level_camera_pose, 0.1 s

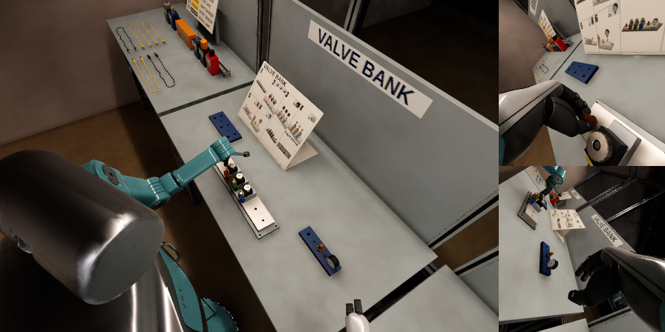R 276 805 120, 35 85 41, 1 -44 90, 30, tips 15 24 125, 24 69 125, 6 69 125. L -99 916 734, 1 100 0, 23 0 -97, 9, tips 13 -32 125, 24 -57 126, 7 -54 126. Base. Camera 977, 0 79 61, 100 0 0
R569701280535585541501456590030t500500500i500500500m500500500 L475729434501600500523500403009t500500500i500500500m500500500 B500500500

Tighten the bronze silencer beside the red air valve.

L476729433500600500487500401000t505477493i498508497m499507496
